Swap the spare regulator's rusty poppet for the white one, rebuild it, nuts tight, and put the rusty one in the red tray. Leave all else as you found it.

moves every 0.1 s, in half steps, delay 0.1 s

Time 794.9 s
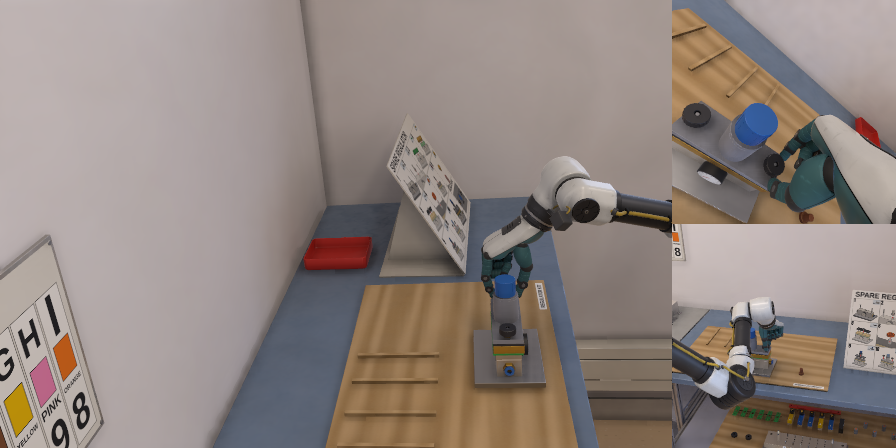C523 R556666550500600500401500514013t515528624i515567626m506543574r490540566l479539560e656638535

R486496445
R511496444
R529498476t509508500
R534498519
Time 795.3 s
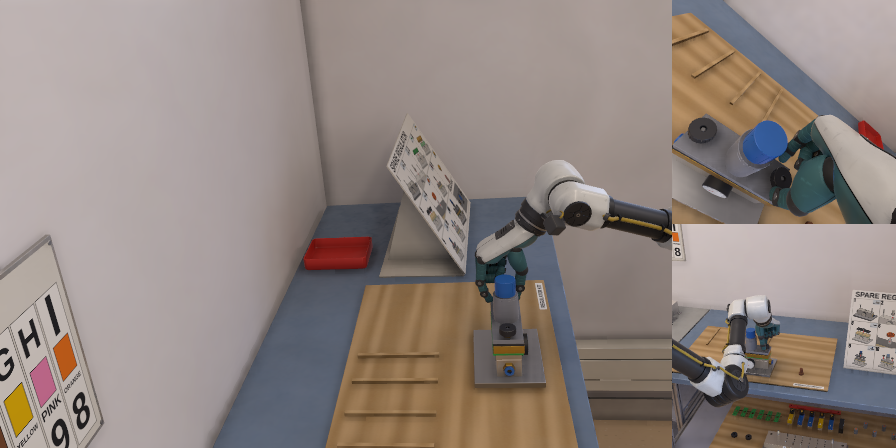C523 R555666542500600500401500514015t514525625i515566625m506543574r490540566l479539560e656642530

R516498548t501502500
R491498552t499500500
R474498519
R471496474
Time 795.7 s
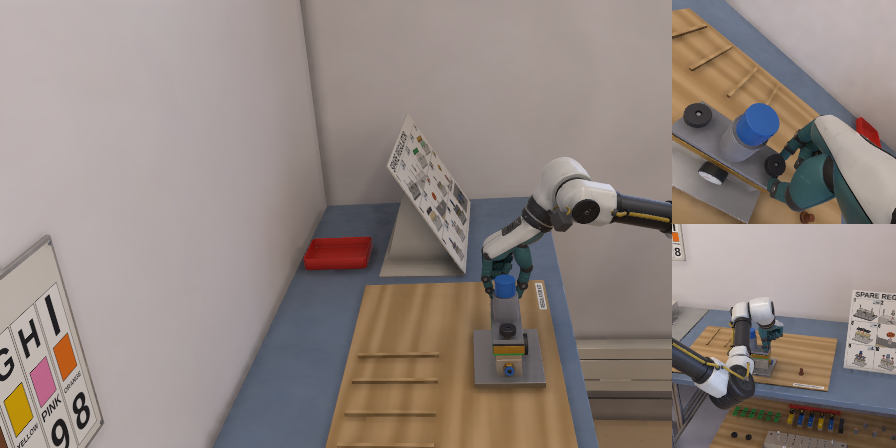C523 R556666550500600500401500514012t515528625i515567626m506543574r490540566l479539560e656638535

R488498447
R511498444
R529496476t509507499
R534494519
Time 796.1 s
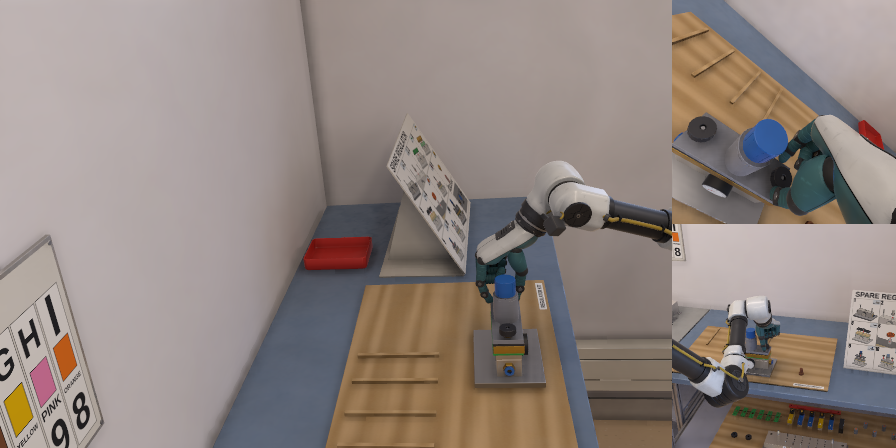C523 R555666542500600500401500514014t513525625i515566625m506543574r490540566l479539560e656641531

R516494548t501501500
R494498555
R475498524
R469496478t499500500
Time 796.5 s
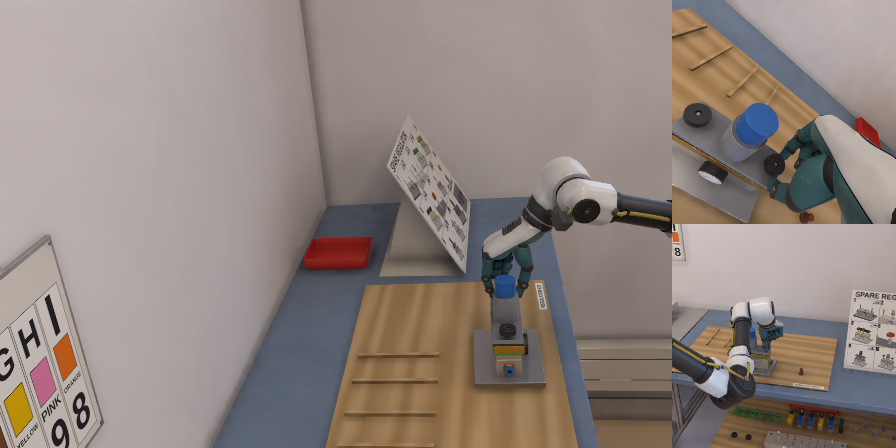C523 R556666551500600500401500514013t516527624i515567626m506543574r490540566l479539560e656637536

R486494445
R508496441
R528496471t508505500
R534496515t507506499
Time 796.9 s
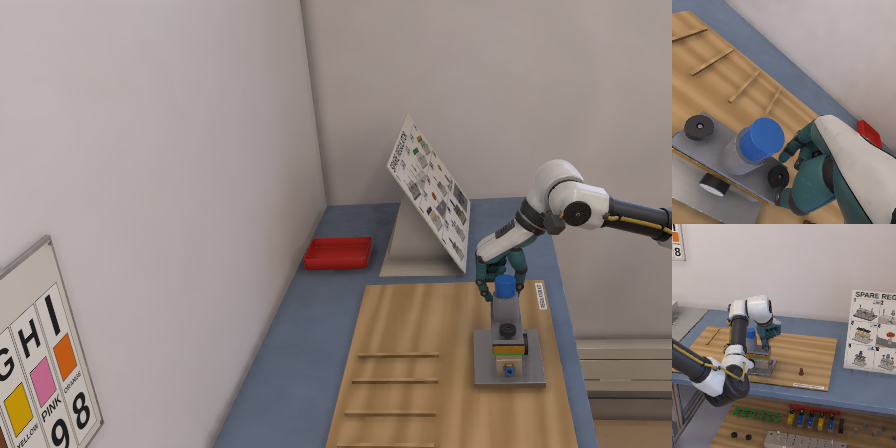C523 R555666542500600500401500514015t513525625i515566625m506543574r490540566l479539560e656641531

R516496548t502501500
R492498553
R475498526t499499500
R469496476
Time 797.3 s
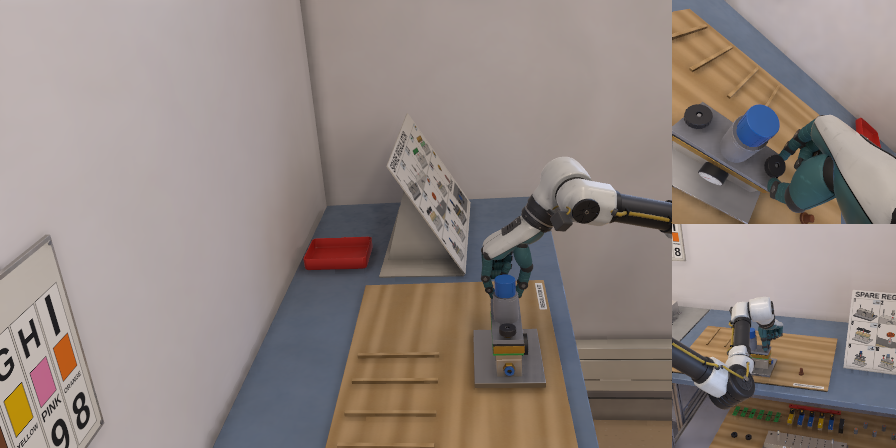C523 R555666550500600499401500514013t516527624i515566626m506543574r490540566l479539560e656638535

R488492444
R511492442
R530492473t508507500
R533496518t505505500
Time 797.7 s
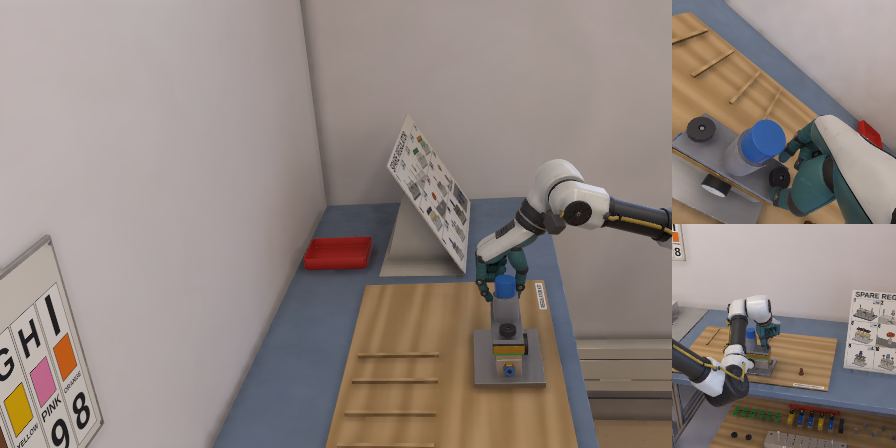C523 R555665542500600500401500514015t514525624i515566625m506543574r490540566l479539560e656641531

R517498550t501501500
R495500554t500494500i500505499
R490502533502486499500i499502499
R492500493500470500500
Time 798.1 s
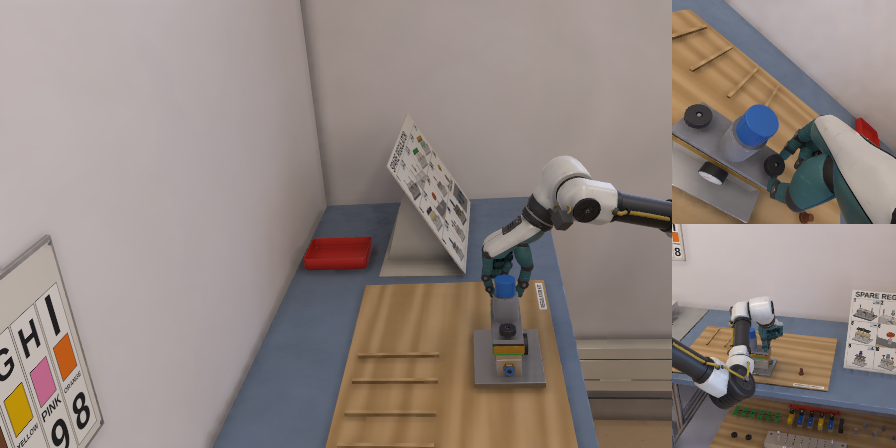C523 R556666550500600500401500513017t516525624i515570625m506543574r490540566l479539560e657637537

R497498472500460500500i500501500
R497496470501460502500
R500498480501460502500
R502498493500460500500
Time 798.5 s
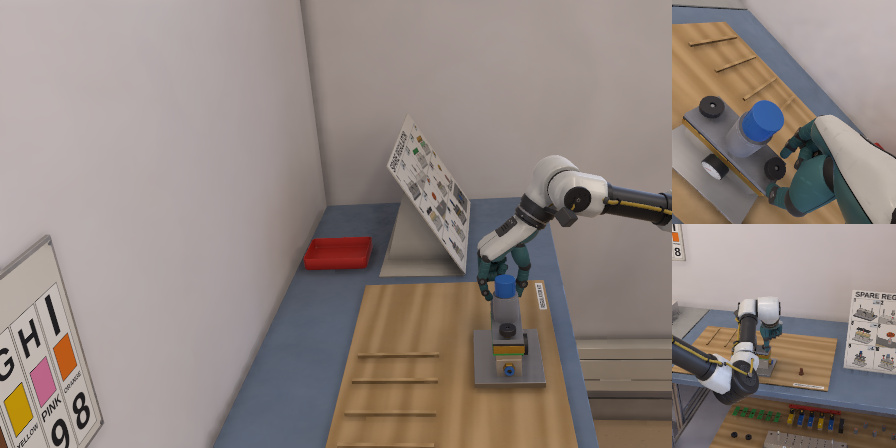C523 R555666546500600500401500486021t515522624i515572625m506543574r490540566l479539560e656635538

R503498500497458500500
R500496500498462501500
R502496499500476500500
R502494496500490500500
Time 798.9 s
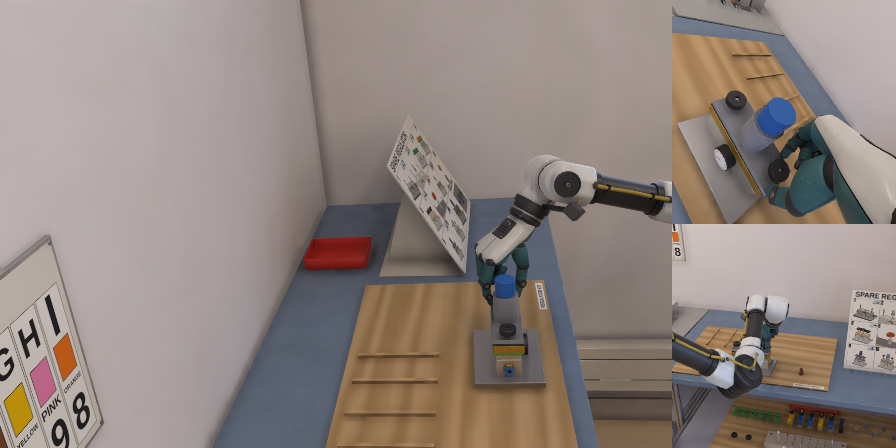C523 R555667546500600500408499460021t515522624i515572625m506543574r490540566l479539560e653632540

hold
R502496499
Rt500506500i500495500
R503496500t500511500i500489500
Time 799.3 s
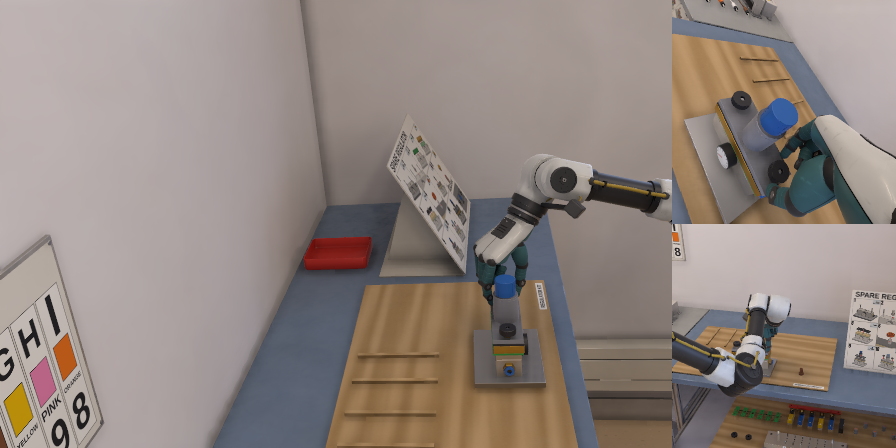C523 R556666546500600499409500458021t515522624i515572625m506543574r490540566l479539560e653632540

R504496499t500505500i500494500
R505496496502500499500t500508498i501493498m500500499r500500499l500500499
Rt502519493i503483493m500500497r500500497l500500497
Rt503530487i505471487
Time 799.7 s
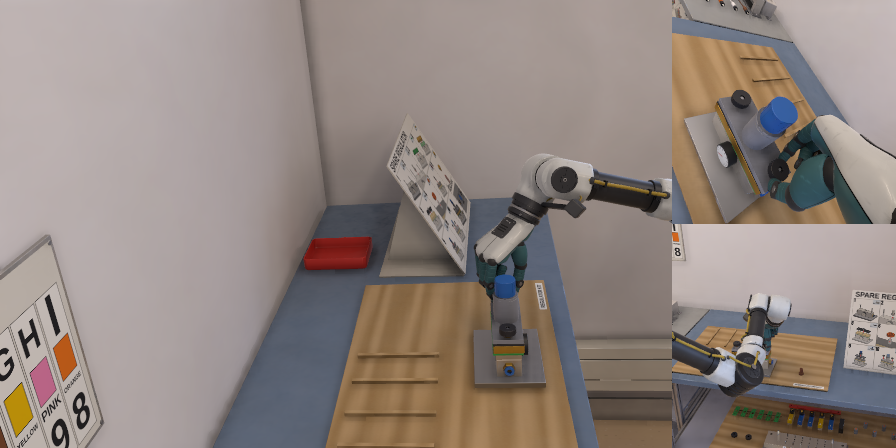C523 R556666546500600500409500458010t515529624i516565625m506543573r490540565l479539559e653632540

R500494497500504500500t504531487i505471487m500500497r500500497l500500497
R502494496500516500500t504531487i505470487m500500497r500500497l501500498
R502494499500530500500m500500497l501501498
R502494499501536502500m500500497r499500497l500501498
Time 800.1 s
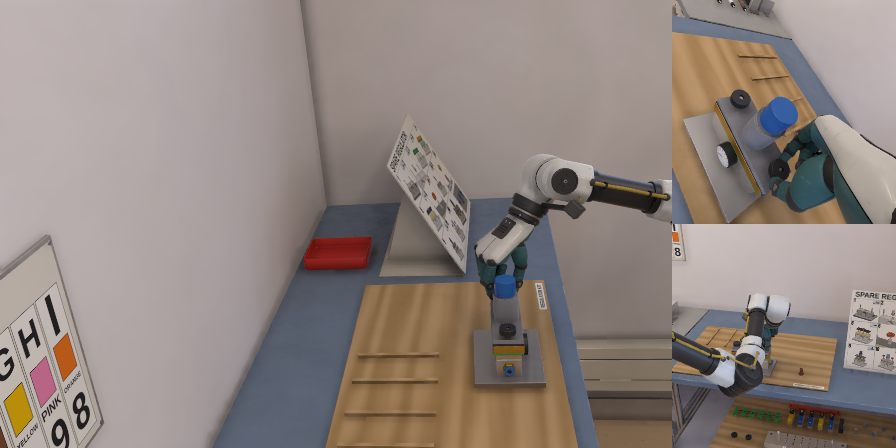C523 R556666546501600500406501465008t514530624i516564624m507543569r491540561l479540556e655633540

R502494499501538502500t506532486m500500497l500500498
R502494499501540502500m500500497r500501497l500500498
R503494500500540500500
R503494500500540500500t511532486m500501497r500501498l500501498
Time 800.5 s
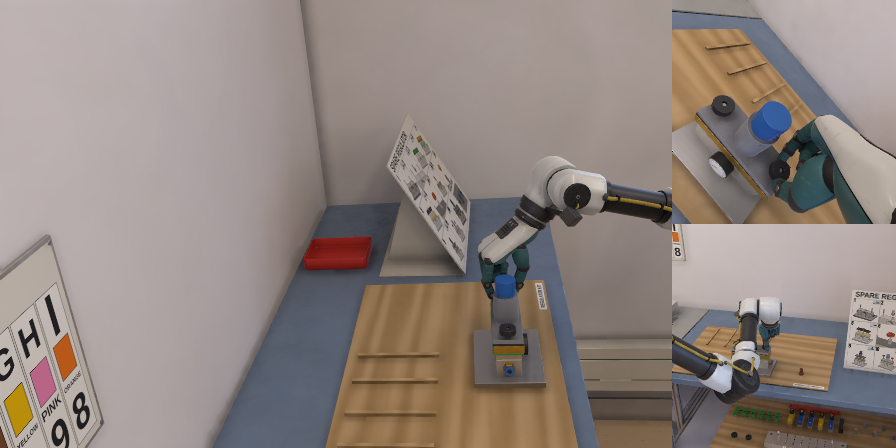C523 R556666546500600500400500491008t509531623i517563625m507543566r490541558l479540553e657637537

R501494502502538499500
R501494502502530499500
R503494500502520499500t513532486m500501499r500501499l500501499
R503494500501514502500
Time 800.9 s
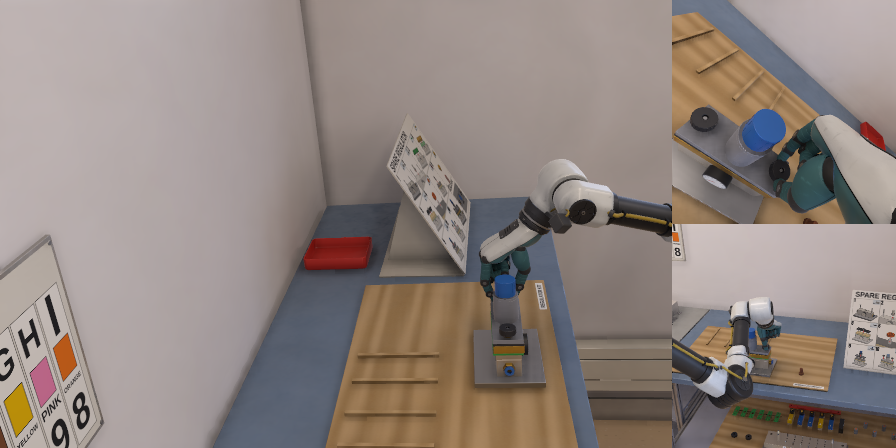C523 R556666546500600499401500514008t509531623i518563625m507544563r490541557l478541552e656640533

R503494500501514502500t515532486r500501499
R503494500502514499500
R503494500502514499500t516532486r499501500
R503494500502514499500
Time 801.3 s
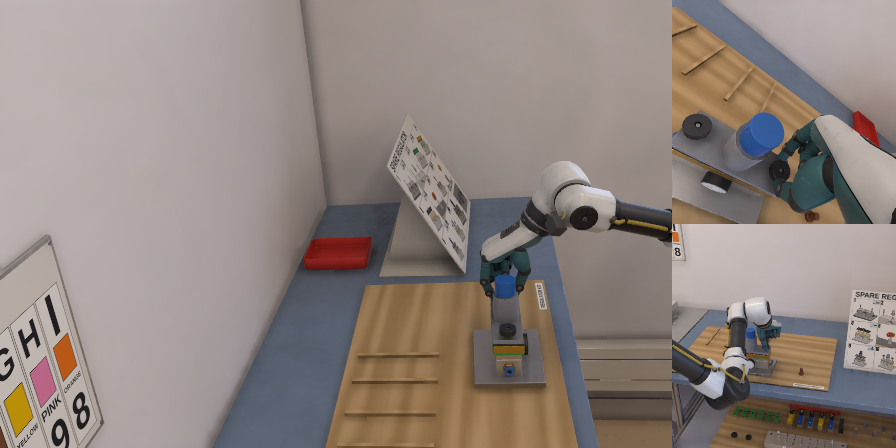C523 R556666546500600500403500523009t509531623i518563625m507545563r490542556l478542551e656641531

R503494500500514500500t517533485i503472487
R503496500500514500500
R503496500502514499500
R503496500502514499500
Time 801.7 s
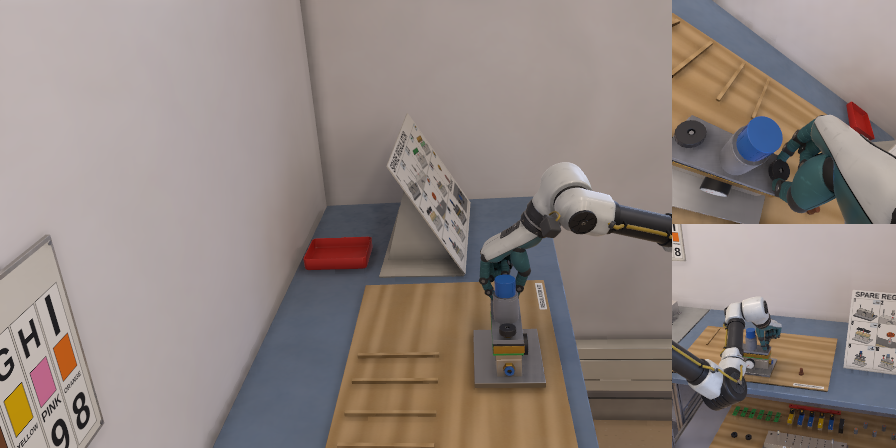C523 R556666546500600499405500531009t511530624i517563625m507545563r490543556l478542551e655642529

R503496500502516499500
R503494500500526500500t517533484
R503496498500534500500
R503496498500540500500
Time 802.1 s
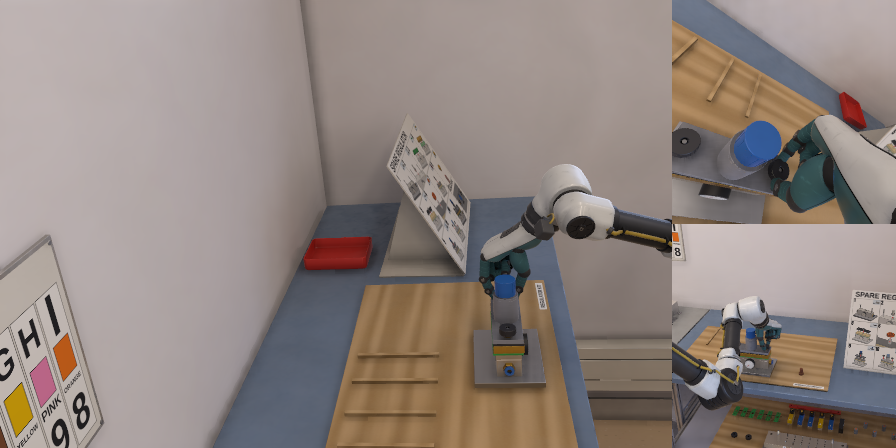C523 R556666546500600499412500547010t513530624i517563625m507545563r490543556l478542551e653644524

R502494499502540499500
R502496499502532499500
R502496499502522499500
R504494499500516500500t518534484i504473488
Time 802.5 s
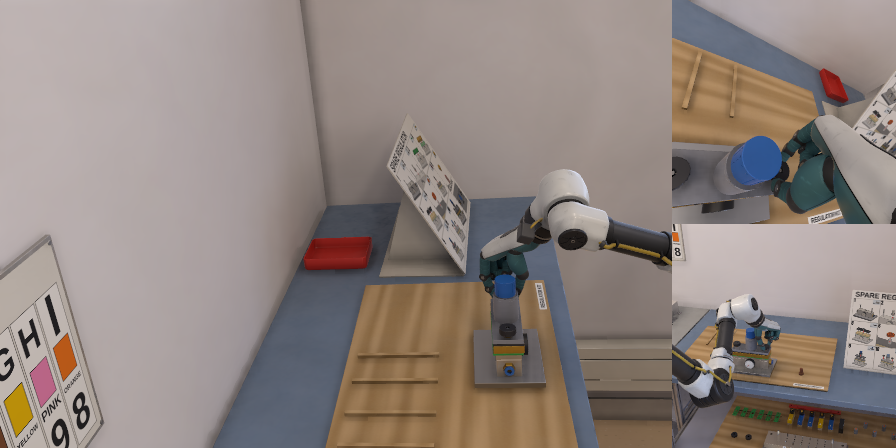C523 R556666546500600500422500563010t511530623i517563624m507545563r490543556l478542551e649646518

R504496499500516500500
R502496496500514500500
R494494489498512501500t513533485i505475489
R493494490498508501500
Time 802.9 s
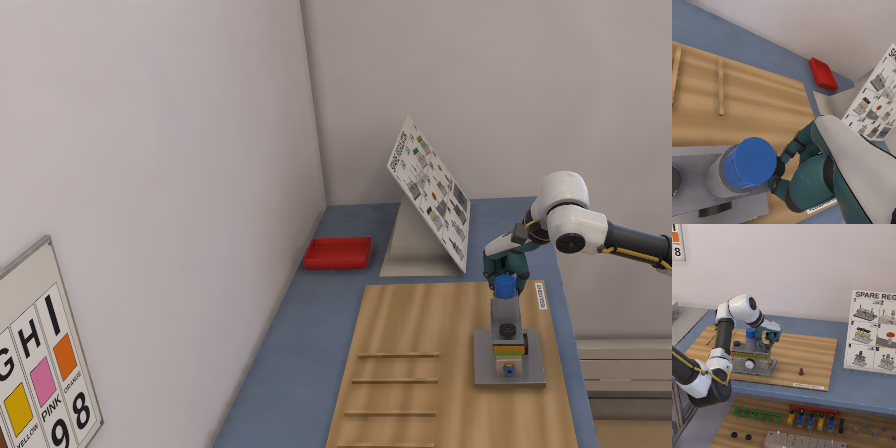C523 R557666547501600500429500570008t517531623i515562624m507545562r490543556l478542551e648647517

hold
hold
R500498497500500500500
hold
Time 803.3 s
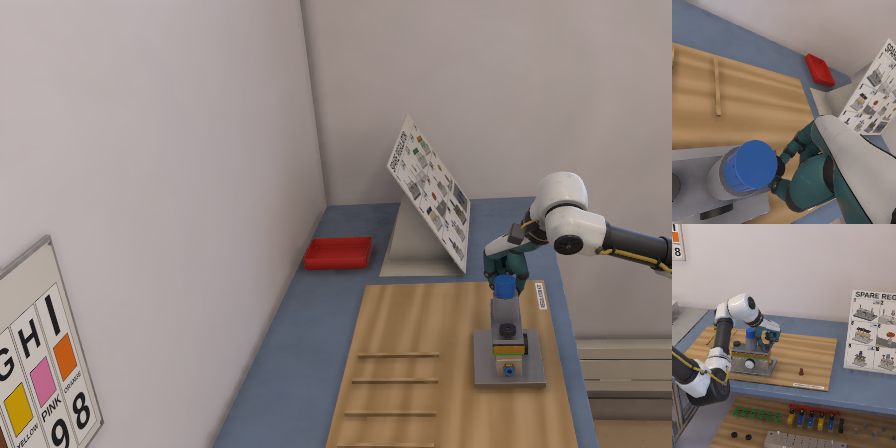C523 R557666547501600500431500572008t517531623i515562624m507545562r490543556l478542551e648647517

R496496495t511531485
hold
R500498497500500500500
hold
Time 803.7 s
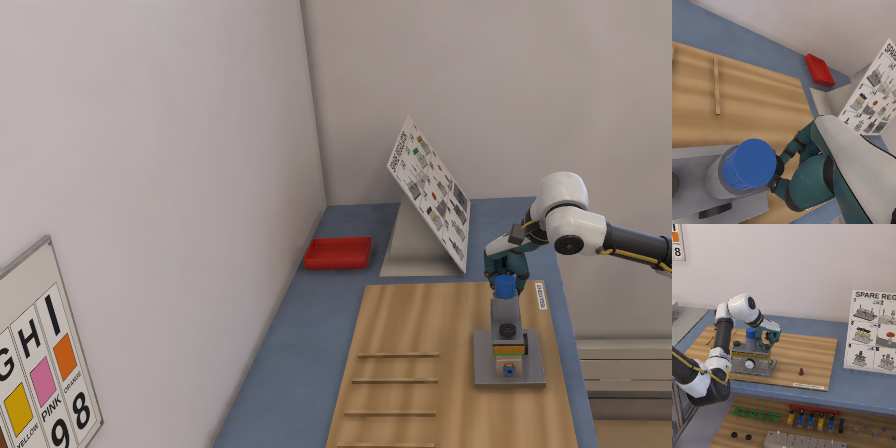C523 R558667548501600501430500572007t518532623i515562624m507545562r490543556l478542551e649647517

hold
Rt504529487i504476490
hold
R491494492t502527488i505477489
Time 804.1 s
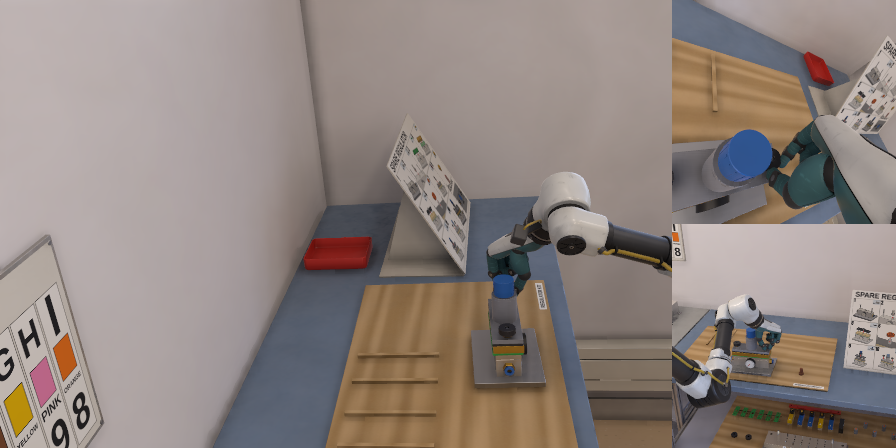C523 R559667549502600501431500572000t523538622i517557623m507545562r490543556l478542551e649647518

Rt503527488i504474487
Rt498528487i505473486
Ri503485492
R488494491498492504500t494512494i501493496m500500502r500500501l500499501
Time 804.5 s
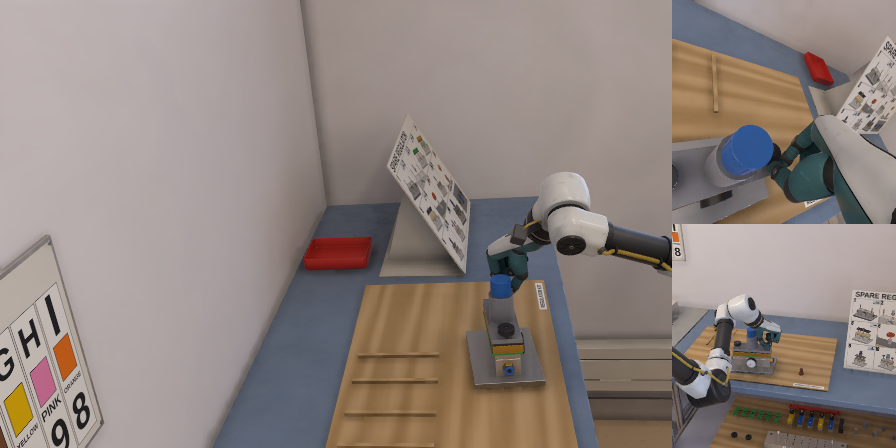C523 R558667548502600501431501572000t525546620i518545619m507545562r490543556l478542551e649647517

R486490488498484504500t491492501i498511503m500499504r500499504l501497503
R486468491500484503500t490477504i497525505m500497508r500498509l501498507
R490446500498488501500t489485504i497517506m500499509l501499505
R496450518500482503500t492483503i497524505l500500503
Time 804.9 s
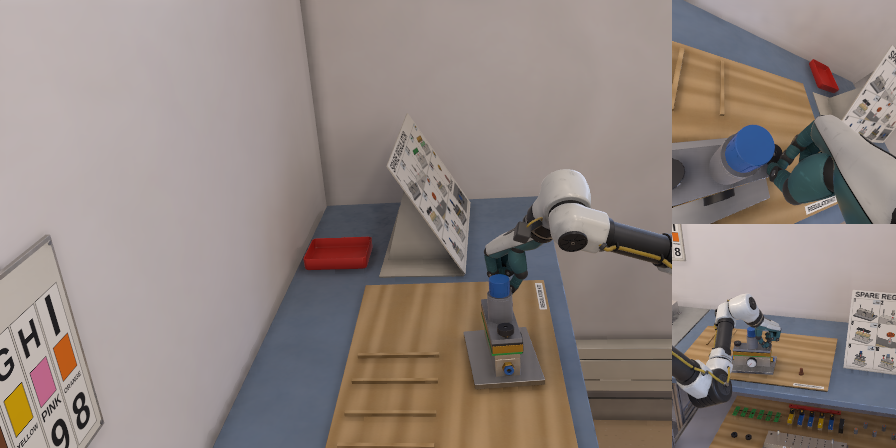C523 R557663547500600501425500567003t519533623i516558623m507543569r490541563l479539556e648645520

R508480534500470503500t498494501i499508501l500500502
R515498544501462504500t500495500m499500502r500499501
R519502548502460506500t500500499i500499500
R515506546502460506500l501500501
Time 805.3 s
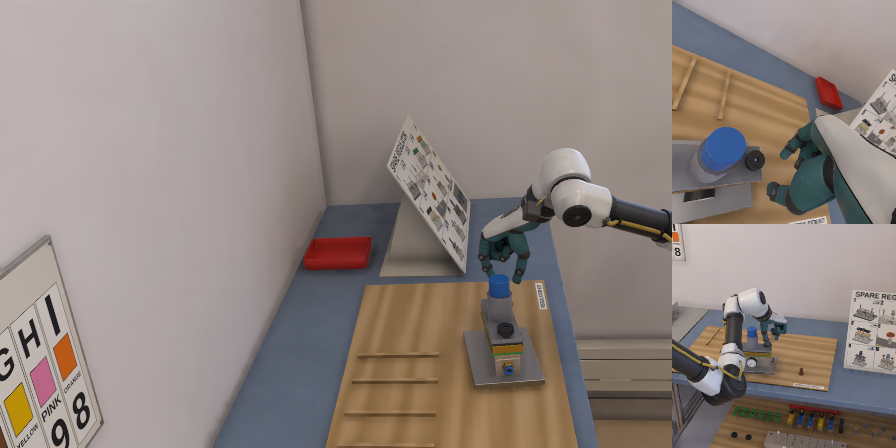C523 R558660554498600501413498550019t515523625i515571625m506543574r490540566l478539559e657638536

R510510547501460504500t500501500
R510514543501462504500t500508499i501493498m500500499r500500499
R512516543502464506500t500501501i500498500m500501500r500501500
R516534555501474504500t500508498i501490498m500500499r500501499l500500499
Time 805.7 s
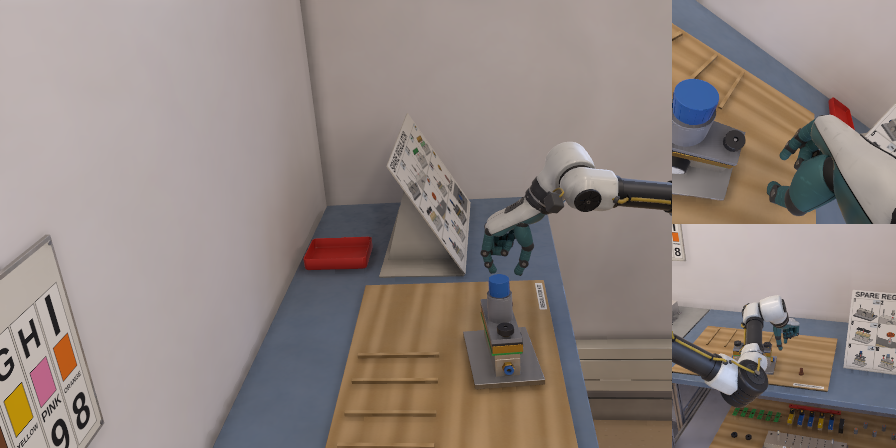C523 R560663564495600501403495524013t515528624i515567625m506543574r490540566l479539559e666627548

R520550570500486503500t500497501i500502501m500500501r500500501l500500501
R518556564
R513546548501498502500i499505501l500500501
R505528524t500498500
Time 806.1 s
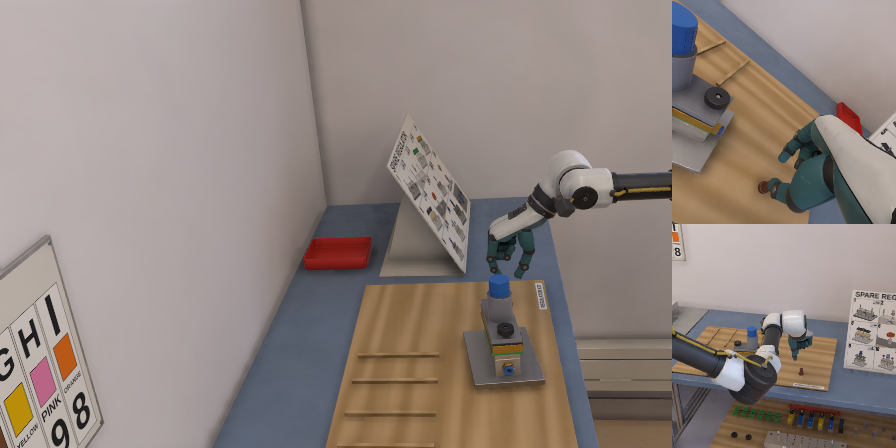C523 R564673577493600500401493515014t515526625i516568625m506543574r490540567l479539560e668625551

R503508508
hold
hold
hold
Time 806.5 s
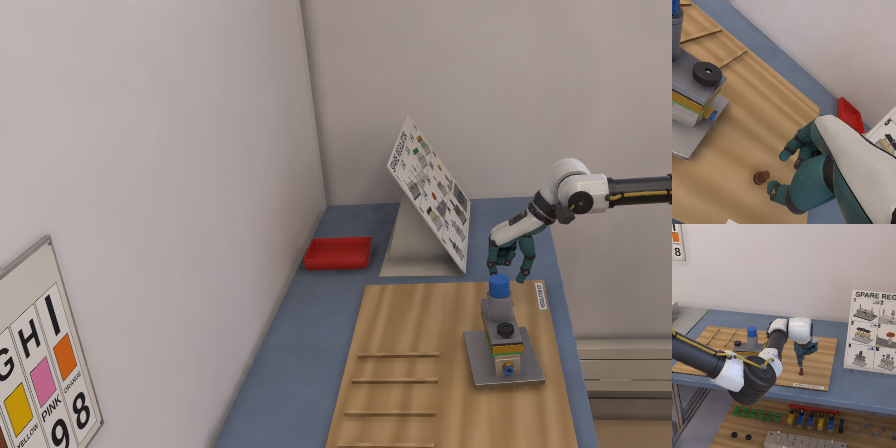C523 R564675579493600501401493514016t515525624i515568625m506543575r490540567l479539560e668625550

hold
R500498497
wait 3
Rt500499500i500501500
Rt500492502i501510502m500502507
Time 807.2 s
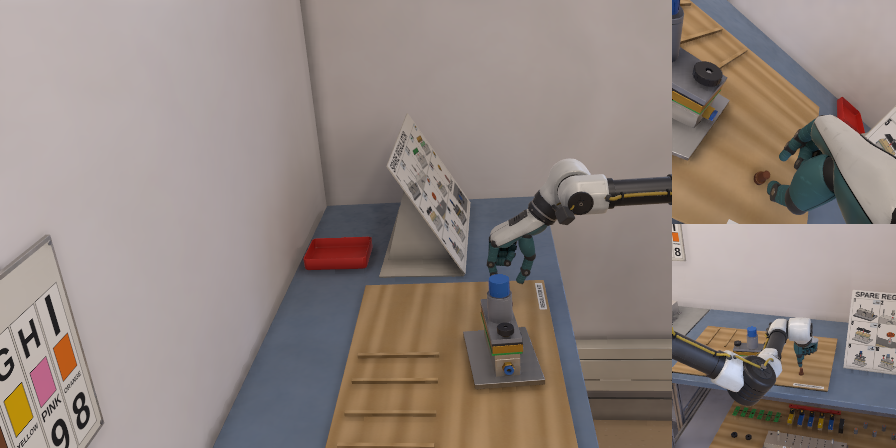C523 R564676579493600501401493514016t515525624i515569625m506543575r490540567l479539560e668625550

Rt500480502i501522502m499511531
Rt500471500i504530499m499540547
Rt500471497i504523497m499552540
R502496496i503515497m501543519
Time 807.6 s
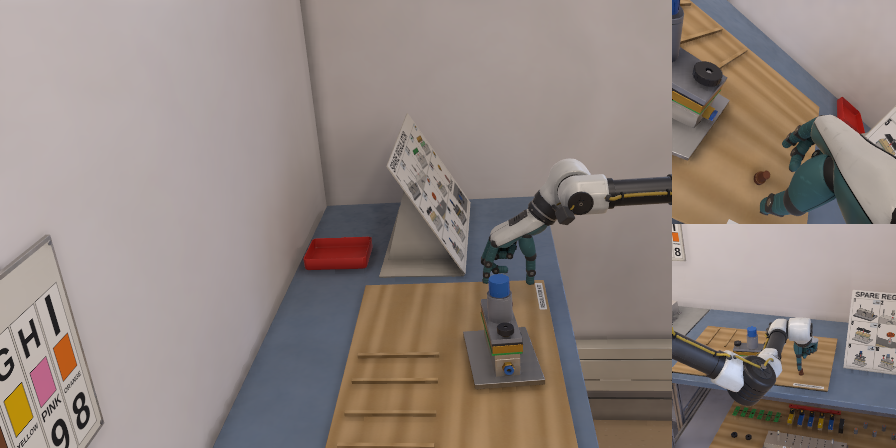C523 R564676579493600501401493514086t515493624i519601625m505587625r490540567l479539560e668625550

Ri505507499m501525502
Ri504503499m501514499
hold
hold
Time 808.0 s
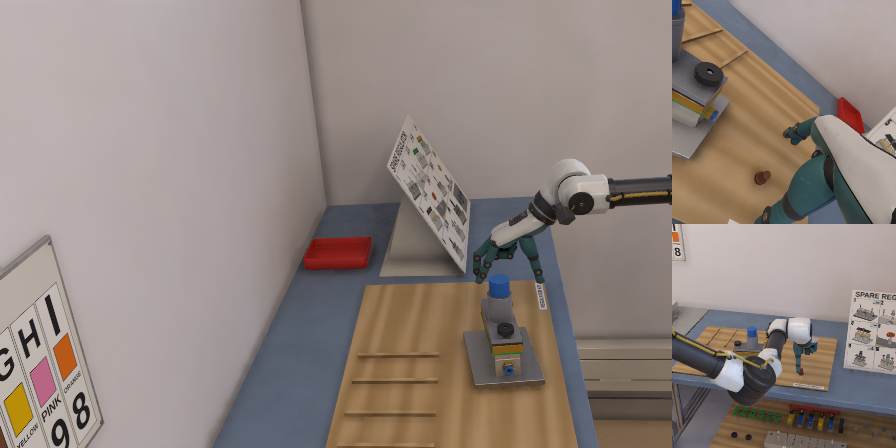C523 R564676579493600501401493514096t515488623i523602625m506605625r490540567l479539560e668625550

hold
R500510497t500506501i501499500m500496500
R500524497t500516502i501491500m500488500
R502530496t500516501m500488500
R502524499500498500500t500512500i500494498m501488500
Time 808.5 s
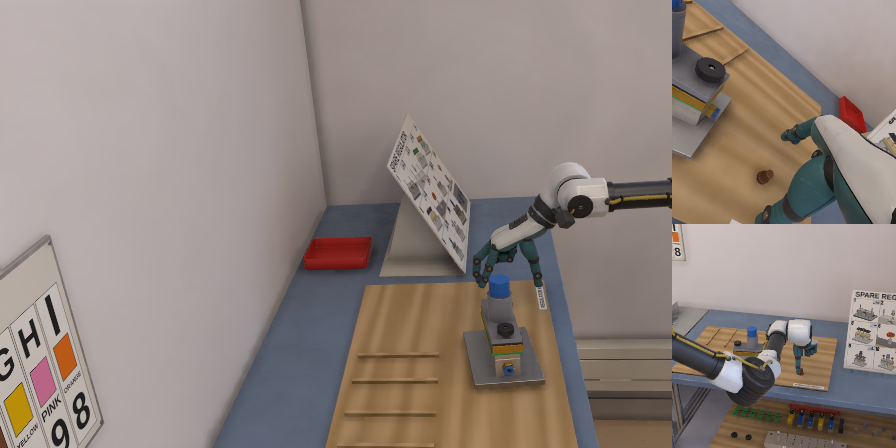C523 R564679579493600501401493514083t515498625i524594627m506598625r490540567l479539560e667628548

R503520498t500510500i500493499m501488500
R504516499500500500500t500513500i500489500m500488500
R503508498t500513500i500488500m500488500
Rt500510500i500488500m500488500
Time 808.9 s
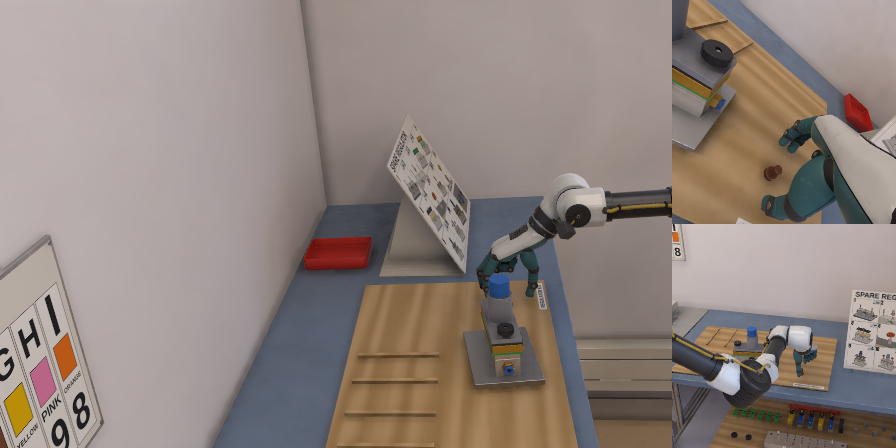C523 R564684579493600500401493514055t515514625i524584626m506583625r490540567l479539560e666630547

Rt500509500i500488500m500488500
Rt500502500i500495500m500495500
R502498499t500503500i500494500m500495500
R502500499t500504500i500494500m500495500
